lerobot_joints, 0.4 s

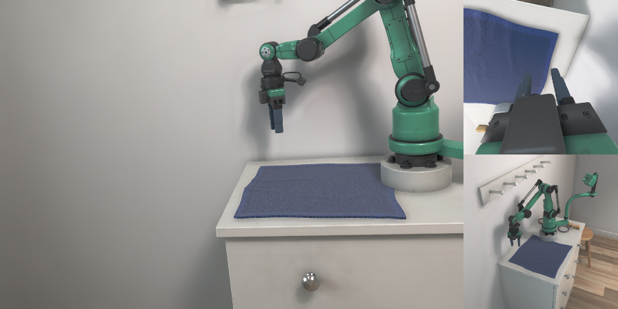R joints 64 15 121 0 90 -38, 141 -288 116, 0 0 -100, -43 -90 0, 33. Camera 892 661 402, -52 -81 -28, -82 56 -10
{"j1.pos": 64.0, "j2.pos": 14.5, "j3.pos": 120.9, "j4.pos": 0.1, "j5.pos": 90.2, "j6.pos": -38.3, "grip.pos": 43}

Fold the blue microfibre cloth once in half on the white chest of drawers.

{"j1.pos": 65.9, "j2.pos": 27.3, "j3.pos": 130.4, "j4.pos": 0.0, "j5.pos": 90.1, "j6.pos": -24.5, "grip.pos": 43}
